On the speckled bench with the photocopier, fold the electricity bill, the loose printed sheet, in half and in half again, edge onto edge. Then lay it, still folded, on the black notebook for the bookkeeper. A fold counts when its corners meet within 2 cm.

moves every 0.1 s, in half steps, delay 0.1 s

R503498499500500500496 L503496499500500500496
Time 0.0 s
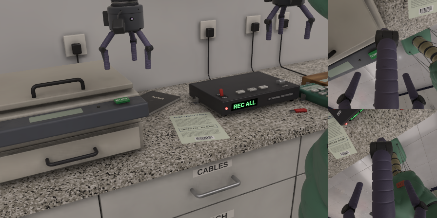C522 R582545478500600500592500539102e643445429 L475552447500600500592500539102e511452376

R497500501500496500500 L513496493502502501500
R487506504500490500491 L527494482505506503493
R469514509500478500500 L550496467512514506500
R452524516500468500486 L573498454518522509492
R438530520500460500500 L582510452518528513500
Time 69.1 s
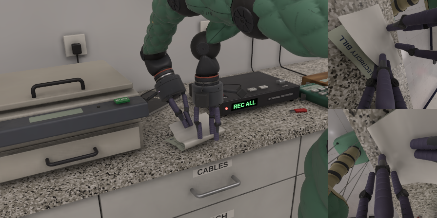C522 R525605453504600494440507580040e586486436 L511602465537579451547438437007e512508424

R503506499 L499504502
L498506504500500500509
L497506505
L495506509500500500513
L495506509
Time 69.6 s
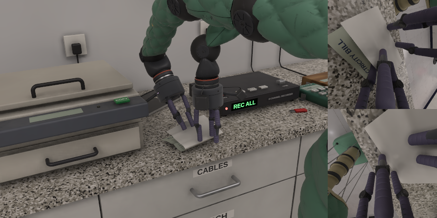C522 R525606453504600494440507580040e586487436 L510604466537579451547438437032e513511425

L495504509499500502508
L496506507
L497508505
L499512502502500501500
L500514500
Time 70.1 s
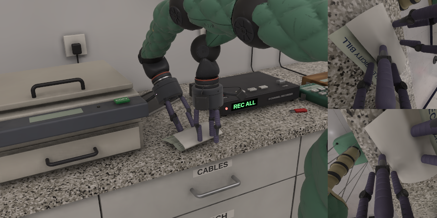C522 R525606453504600494440507580040e586487436 L508606468537579450547438437040e514516426

L503510499
L503506499
hold
hold
hold
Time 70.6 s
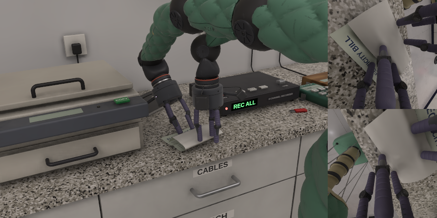C522 R525606453504600494440507580040e586487436 L508608469537579451547439436039e514517426

hold
R504500497
R504504497
R503506499
R502506501
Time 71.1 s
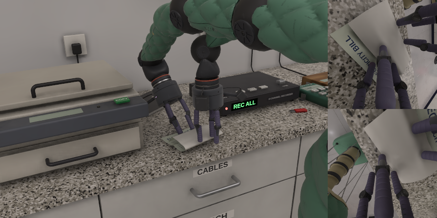C522 R526607452504600494440507580040e586488436 L508608469537579451547439436039e514517426

R501502503
R498500504
R498500504
R497498505
R497498505
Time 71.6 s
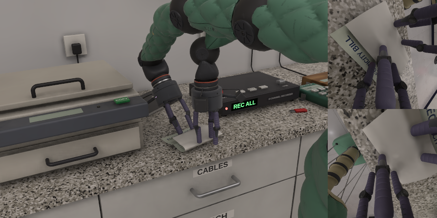C522 R525608453504600494440507580040e585489436 L508608469537579451547439436039e514517426

R496496507
R496498507
R496498507
hold
hold
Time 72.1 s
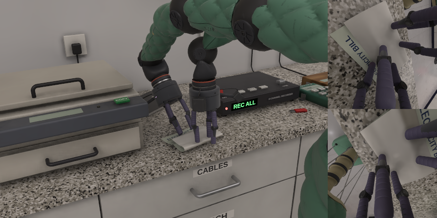C522 R524608455504600494440507580040e585490437 L508608469537579451547439436039e514517426

hold
hold
R503492499 L506494496502498501500
R504486497 L507490499504496504497
R506478496 L509482505508492506500
R509472491 L507478513510490507489
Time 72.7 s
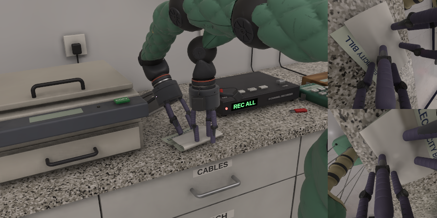C522 R524607455504600494440507580040e585489436 L509607469536581453549441436039e513514425

R515476483 L504476522510488507500
R520486474 L501482530506486505487
R523498471 L498492530503488504500
R522510473 L496502525502490501485
R517520480 L497512519502494501500
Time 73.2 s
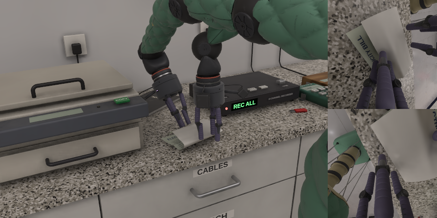C522 R527605451504600494440507580040e587485435 L508605474537584460556445438008e514513425

R512530486 L496516512500496500491
R508528493 L499520506500496500500
R504522496 L501522503498496499500
R504512497 L503518499
R504504497 L504514496498498499500
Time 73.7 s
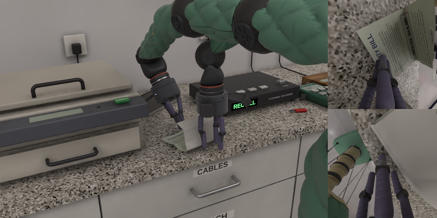C522 R528610449504600494440507580040e586488435 L508609476539583460558445440002e514521427

hold
hold
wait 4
L503498495
hold
hold
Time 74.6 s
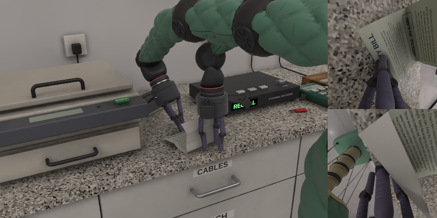C522 R528611449504600494440507580040e586488435 L508611476539583460558444441002e514522427

hold
R501498498 L506494492
L512490486498500499500
R497500496 L518486473497502496500
R496500496 L524484465497504496500
R496500494 L530486455496506496500
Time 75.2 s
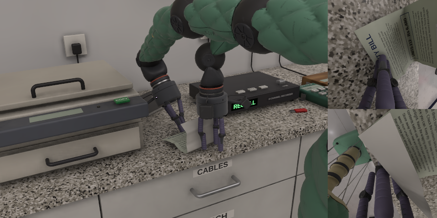C522 R528611449504600494440507580040e586489435 L509610473540582459557443441002e513517425

R498500495 L535488448494506495500
L535496448494506495500
L531500455496504496500
L523506467
L515512479498502499500
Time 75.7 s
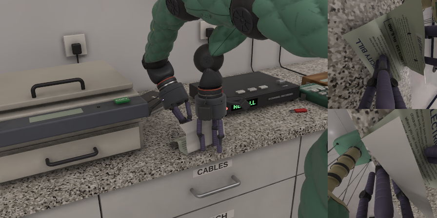C522 R527612448504600494440507580040e585489435 L515609464541579455553439441002e511509423

L508512488
L505510494
L504506496
hold
hold
hold
